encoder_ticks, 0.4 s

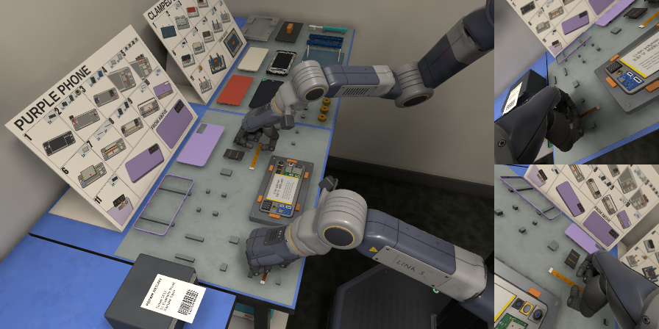R joints 33 33 -66 90 10 -72 35, 541 -109 17, 0 0 -100, 100 5 0, 9, tips 18 30 106, 18 63 108, 6 44 74, -10 40 66, -21 39 60. L joints -5 -5 2 111 -3 -70 5, 431 186 -3, 0 0 -100, -100 -3 0, 0, tips 17 -38 106, 20 -51 108, 6 -43 70, -9 -40 62, -21 -39 56. Torso joints 580. Base. Camera 346 537 636, 23 -67 -71, -95 -30 -3
2421,2425,1295,3071,2161,1229,2448,9,18,30,106,18,63,108,6,44,74,-10,40,66,-21,39,60,1992,1991,2069,3316,2017,1255,2102,0,17,-38,106,20,-51,108,6,-43,70,-9,-40,62,-21,-39,56,580,0,0,2048

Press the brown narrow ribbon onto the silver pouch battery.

2431,2414,1292,3054,2157,1254,2438,4,18,34,105,18,59,107,6,43,74,-10,40,65,-21,39,59,1992,1991,2069,3316,2018,1255,2102,0,18,-42,105,19,-47,106,6,-44,65,-10,-41,59,-21,-40,52,580,0,0,2048
